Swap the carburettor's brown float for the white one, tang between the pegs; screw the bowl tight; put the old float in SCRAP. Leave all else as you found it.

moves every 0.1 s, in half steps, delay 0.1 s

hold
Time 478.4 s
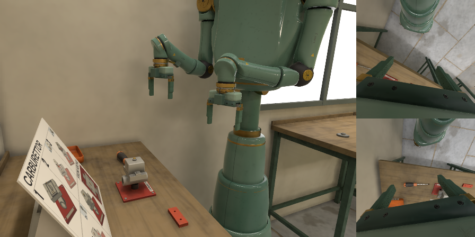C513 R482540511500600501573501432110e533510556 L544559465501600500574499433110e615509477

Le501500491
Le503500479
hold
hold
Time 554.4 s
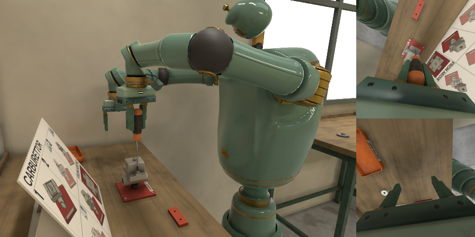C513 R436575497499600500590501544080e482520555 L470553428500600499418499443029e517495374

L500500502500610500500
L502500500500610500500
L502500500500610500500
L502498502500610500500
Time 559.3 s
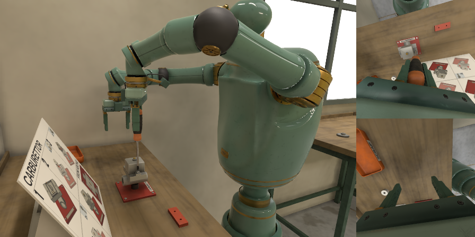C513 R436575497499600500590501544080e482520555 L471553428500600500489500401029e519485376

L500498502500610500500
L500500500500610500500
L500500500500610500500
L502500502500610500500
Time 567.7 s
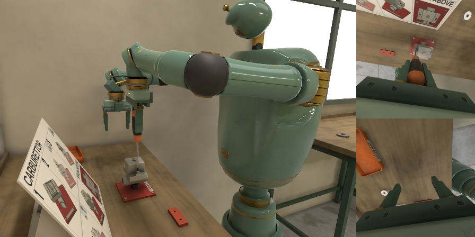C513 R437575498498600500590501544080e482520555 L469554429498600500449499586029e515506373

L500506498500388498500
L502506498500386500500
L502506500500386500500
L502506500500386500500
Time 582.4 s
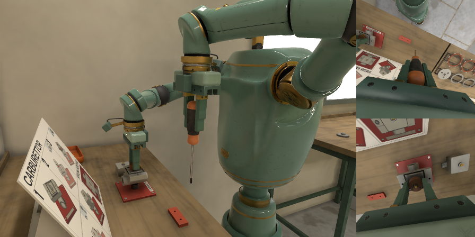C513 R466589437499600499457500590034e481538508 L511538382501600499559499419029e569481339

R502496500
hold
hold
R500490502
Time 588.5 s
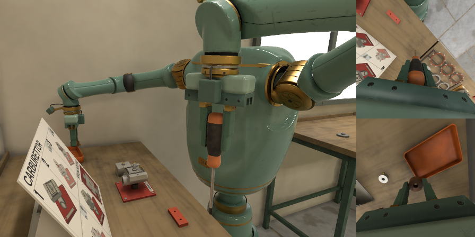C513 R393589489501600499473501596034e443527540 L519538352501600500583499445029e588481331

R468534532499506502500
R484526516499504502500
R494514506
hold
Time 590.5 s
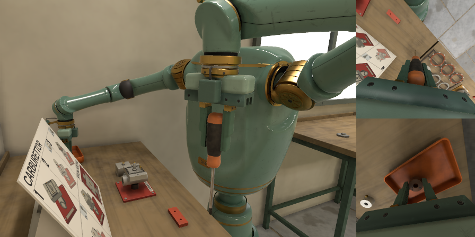C513 R383607495500600499478501598034e442535535 L519538352501600500583499445029e588481331

R500510500
R502504501
R502500501500500500514
hold
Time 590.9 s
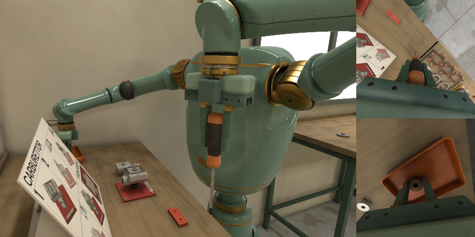C513 R383609495500600499478501598034e442536534 L519538352501600500583499445029e588481331

hold
hold
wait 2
R500490500
R503476499
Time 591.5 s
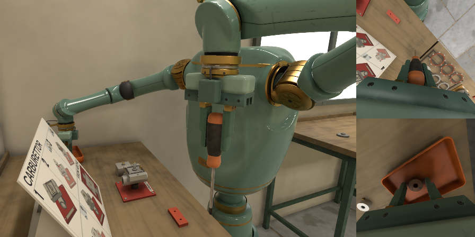C513 R383609495500600499478501598048e442536534 L519538352501600500583499445029e588481331

R507456492
R513440481
R523434461500498500500
R536438442500496500500
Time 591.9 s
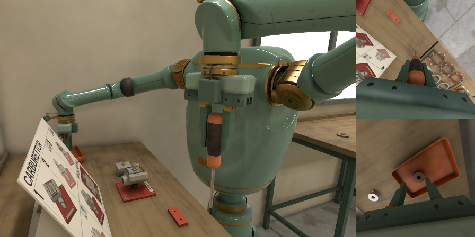C513 R385598492499600499478501597048e442532536 L519538352501600500583499445029e588481331

R547456423501496498500
R554476408501496498500
R557498405501494498500e484506461
R554518408501494498514e484510454
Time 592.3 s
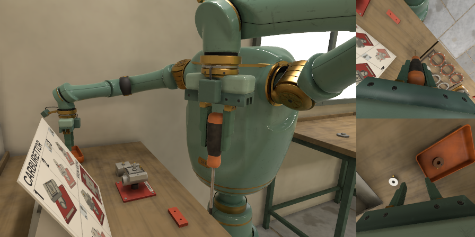C513 R396590474499600499474501597048e440531533 L519538352501600500583499445029e588481331

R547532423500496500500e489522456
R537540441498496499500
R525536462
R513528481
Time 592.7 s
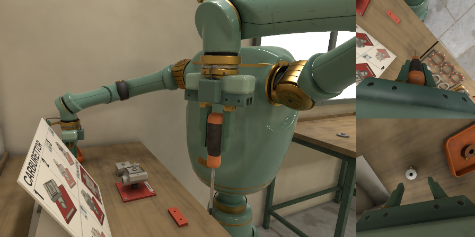C513 R405598458500600499471501596062e438535524 L519538352501600500583499445029e588481331

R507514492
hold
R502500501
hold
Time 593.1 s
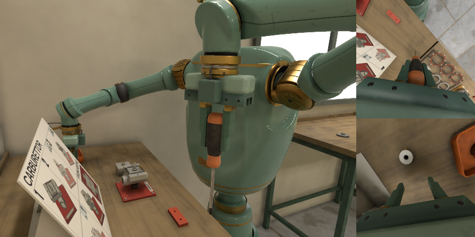C513 R406600457500600499471501596062e438537522 L519538352501600500583499445029e588481331

hold
hold
R494500498
R485504493500502500500
R475506487500506500500
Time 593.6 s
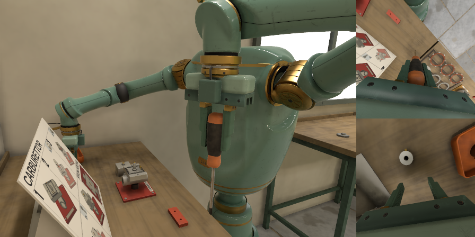C513 R405601456500600499471501596062e437537521 L519538352501600500583499445029e588481331

R463510484500510500500
R458512480499510502500
R459512478499510502500
R465514480499510502500
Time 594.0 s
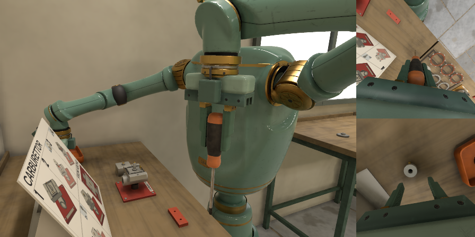C513 R397603452500600499478501597062e436539514 L519538352501600500583499445029e588481331

R472518484499508502500
R484522492
R494524498
R498520499
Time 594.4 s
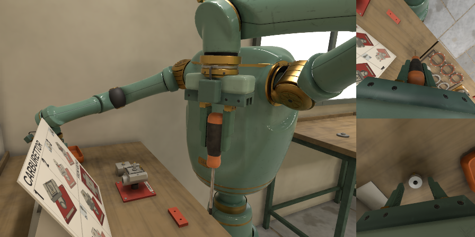C513 R392608450500600499482501598062e436541506 L519538352501600500583499445029e588481331

R500510500
R500504500
hold
hold
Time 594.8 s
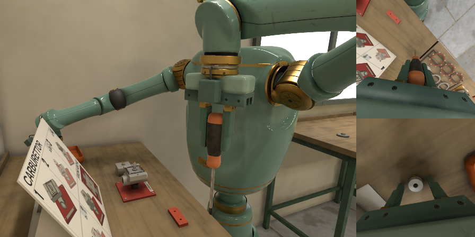C513 R391610449500600499482501598062e436542505 L519538352501600500583499445029e588481331

hold
R502498501500500500469
hold
hold
hold
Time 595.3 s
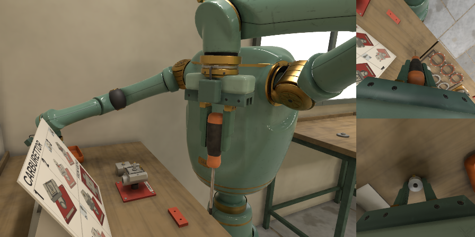C513 R392610449500600499482501598034e436542505 L519538352501600500583499445029e588481331

R499496502
R499488502
R500486500
hold
hold
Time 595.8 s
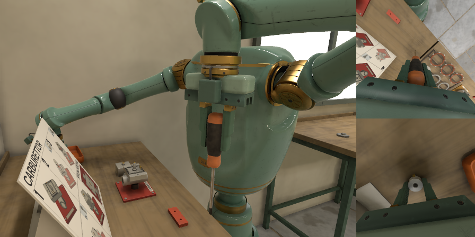C513 R391608449500600499482501598034e436542506 L519538352501600500583499445029e588481331

hold
R500490500
R502476501500504500500
R503454503500512500500
R505434504500522500500
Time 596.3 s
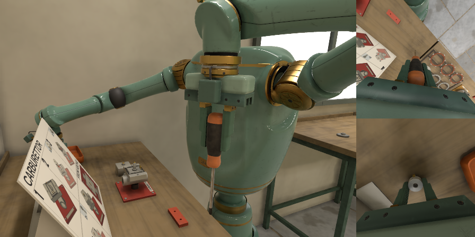C513 R391606449499600499483501599034e436540506 L519538352501600500583499445029e588481331

R508414507501538498500
R511402510501552498500
R518402515501562498500
R526410517501568498500
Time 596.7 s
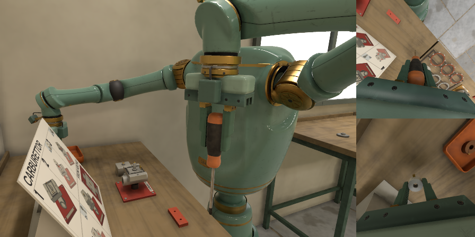C513 R393588451499600499511501599034e434532511 L519538352501600500583499445029e588481331

R539432509501570498500
R551456494501570498500
R561478468501570498500
R567492444501570498500
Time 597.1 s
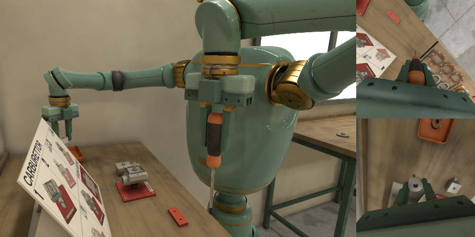C513 R401573452498600499560502580034e433523517 L519538352501600500583499445029e588481331

R570498424501570498500
R571500414501570498500e490478435
R570500411498570499500
R570500411498570499500
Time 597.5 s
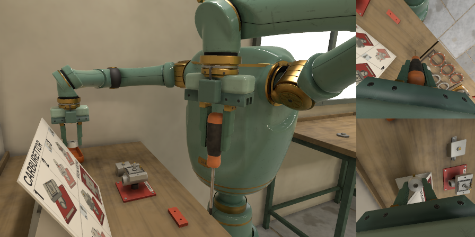C513 R417572434499600501595501532034e431518503 L519538352501600500583499445029e588481331

R570500410498570499500
R571500408498568499500
R569500407498568499500
R565498412498568499500
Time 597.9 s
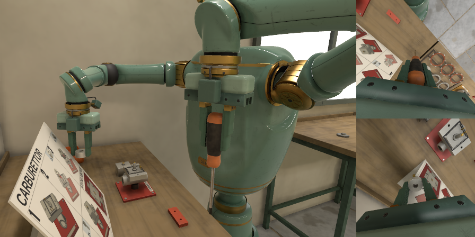C513 R430573417499600501599501485034e431514489 L519538352501600500583499445029e588481331

R559498423498562499500
R549498436498552499500
R533500456498536499500
R520498473498522499500
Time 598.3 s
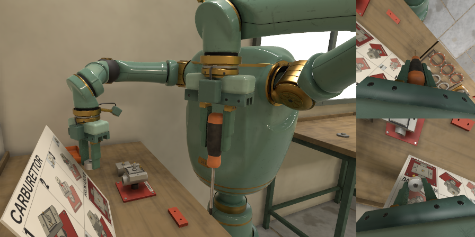C513 R443573399500600502581501442034e436510471 L519538352501600500583499445029e588481331

R510498489
R503498499500502500500
hold
hold
hold
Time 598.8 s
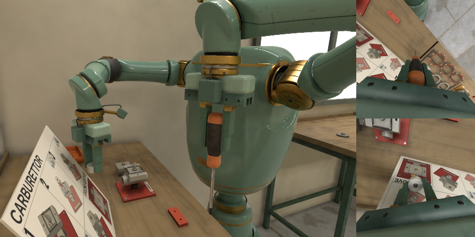C513 R446573396500600501575501434034e438509467 L519538352501600500583499445029e588481331

hold
hold
R501500503
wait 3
B498500496
B490500484
B480501467
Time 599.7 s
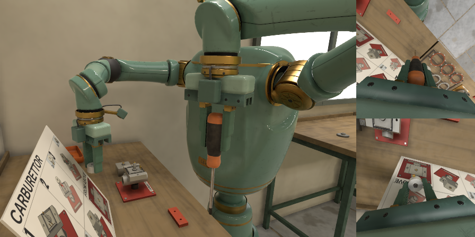C513 R446573396500600501575501434034e438509468 L519538352501600500583499444029e588481331

B472502453
B466503442
B462504436
B461504436
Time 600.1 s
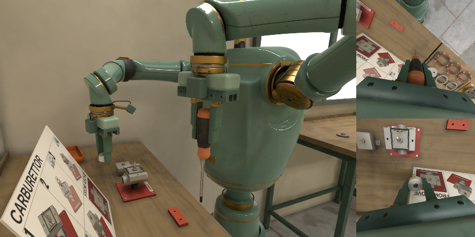C513 R448573418500600501565501424034e451509490 L515538364501600500575499434029e580481333

B464503440
B471502450
B479501464
B488500481
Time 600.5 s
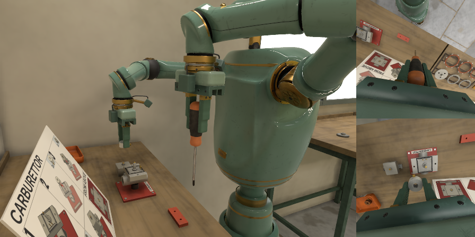C513 R457572445500600501551501414034e471509515 L513538380501600499562499421029e571481338

hold
hold
hold
hold
